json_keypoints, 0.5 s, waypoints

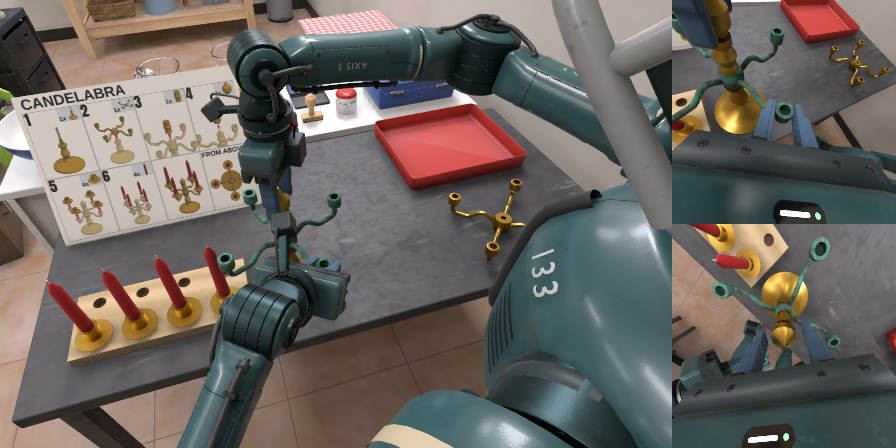R 490 31 222, 0 1 -100, 56 -83 -1, 49. L 385 41 162, 38 -72 -57, -88 -47 0, 23. Base. Camera 91 284 635, 52 -48 -71, -70 -72 -3
{"right": {"points": [490.1, 30.2, 342.0, 470.7, 59.8, 222.3, 509.3, 3.1, 221.7]}, "left": {"points": [339.2, 128.4, 230.5, 365.8, 31.3, 161.7, 404.2, 51.7, 161.5]}, "base": [0.0, 0.0, 0.000]}

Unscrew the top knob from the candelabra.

{"right": {"points": [489.1, 30.4, 341.8, 488.2, 66.7, 222.4, 491.6, -1.8, 221.3]}, "left": {"points": [339.1, 129.4, 229.8, 376.1, 37.8, 161.0, 393.8, 47.2, 160.9]}, "base": [-0.3, 0.2, 0.000]}
